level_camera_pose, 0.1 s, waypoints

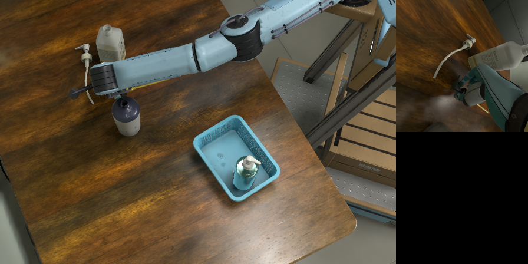R -211 1570 824, 25 96 -10, -32 18 93, 7, tips 16 31 125, 16 63 125, 6 43 75, -10 40 66, -21 39 59. Camera 1591, 2 91 40, 100 -3 0
R447892456525596490468518593007t500500500i500500500m500500500r500500500l500500500

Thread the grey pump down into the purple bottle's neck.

R447892456525596490468518593003t500503500i499499500m500500499
